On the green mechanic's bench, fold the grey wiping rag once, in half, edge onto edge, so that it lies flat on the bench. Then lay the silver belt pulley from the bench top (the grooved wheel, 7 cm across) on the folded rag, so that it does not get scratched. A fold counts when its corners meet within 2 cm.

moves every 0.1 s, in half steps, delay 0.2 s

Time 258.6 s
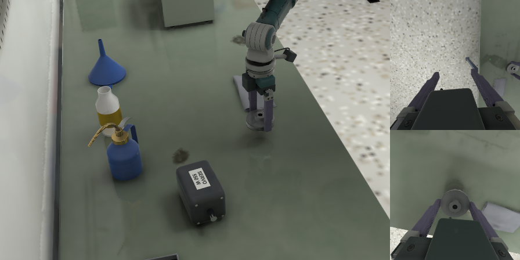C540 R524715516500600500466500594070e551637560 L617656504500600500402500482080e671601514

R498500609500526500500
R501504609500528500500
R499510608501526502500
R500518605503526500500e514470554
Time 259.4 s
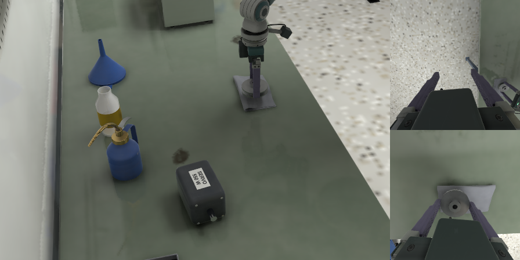C540 R524718555500600500499500600070e560628584 L616656504500600500402500482080e671601514

R499524511
R498514501
hold
hold
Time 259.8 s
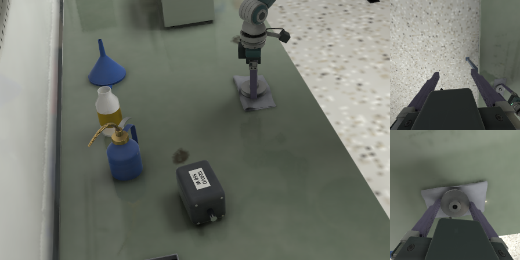C540 R524724561500600500510500600070e559628584 L617656504500600500402500482080e671601514

hold
R500502500500500500510
hold
R500500500
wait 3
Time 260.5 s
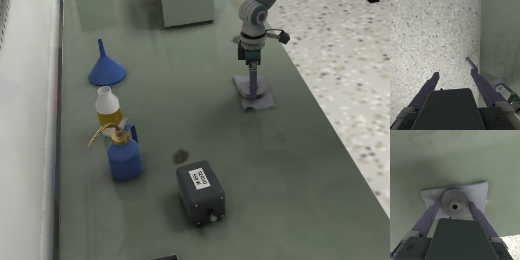C540 R523724560500600500510500600072e559628583 L616656504500600500402500482080e671601514

R500492500
R500474500
R500450500e500474534
R500430500e496462548
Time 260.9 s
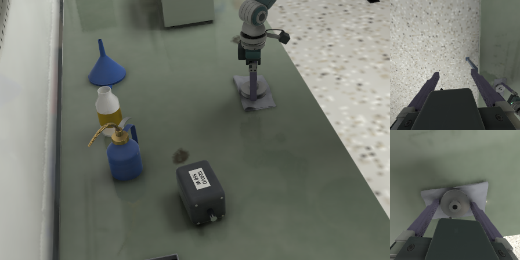C540 R524724560500600500510500600080e559628583 L617656504500600500402500482080e671601514

R500418500e487452553
R502412499e493454548
R502428499
R502460499
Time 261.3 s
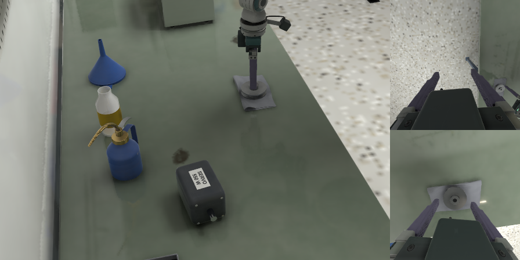C540 R523713561499600500510500600080e559622591 L616656504500600500402500482080e671601514

hold
hold
R500500500
hold
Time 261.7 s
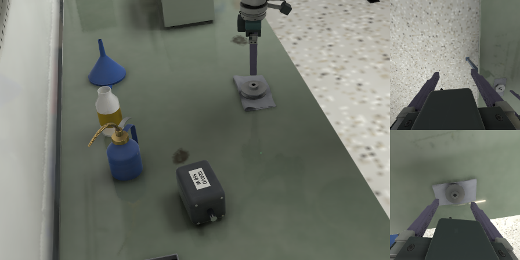C540 R524703560500600500510500600080e559618595 L617656504500600500402500482080e671601514

hold
hold
hold
hold
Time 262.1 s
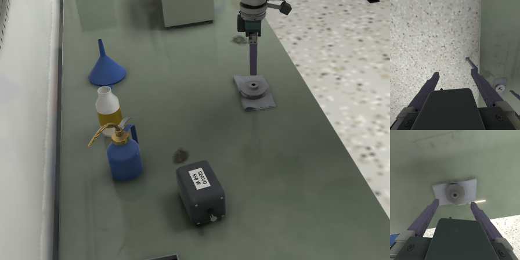C540 R524703560500600500510500600080e559618595 L616656504500600500402500482080e671601514

hold
hold
hold
hold
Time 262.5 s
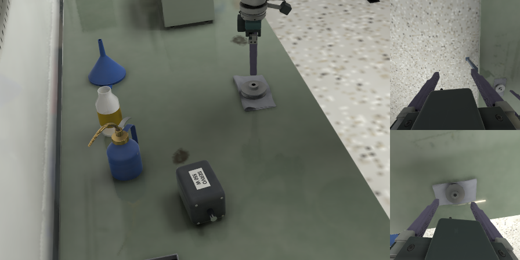C540 R524703560500600500510500600080e559618595 L616656504500600500402500482080e671601514

done
